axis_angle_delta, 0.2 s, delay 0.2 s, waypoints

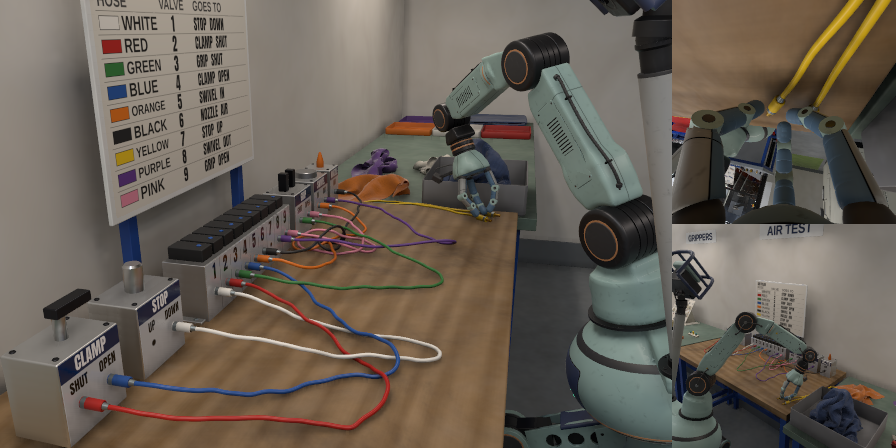R 246 -319 29, -40 26 -88, -60 -80 4, 21, tips 0 -34 146, 10 6 147, -9 5 146. Base. Camera 181 1199 461, 27 -91 -30, -96 -28 -1

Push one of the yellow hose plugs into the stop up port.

position: 0.0 0.0 -1.4; rotation: -0.12 -0.06 0.99 0.3; gripper: 2.2; thumb: 0.0 0.1 0.0; index: 0.0 0.0 0.0; middle: 0.0 0.0 0.0
base: 0.0 0.0 0.0
